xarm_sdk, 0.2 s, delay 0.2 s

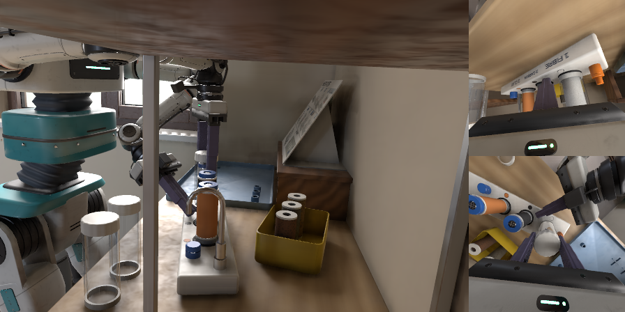R 437 25 163, 0 0 -100, -62 79 0, 58. L 416 -32 57, 76 -24 -61, 30 95 0, 0. Base. Camera 707 -806 381, -23 95 -21, 97 24 5
right.set_servo_cartesian([437.2, 25.3, 162.6, 180.0, -0.1, -141.8])
right.set_gripper_position(388)
left.set_servo_cartesian([416.4, -31.6, 56.8, -179.6, 52.7, 162.9])
left.set_gripper_position(0)
base.move(0.0, 0.0, 0.0)

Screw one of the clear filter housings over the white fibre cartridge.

right.set_servo_cartesian([437.3, 25.2, 162.6, 180.0, -0.1, -179.2])
right.set_gripper_position(358)
left.set_servo_cartesian([416.0, -30.8, 54.1, -179.7, 52.1, 162.9])
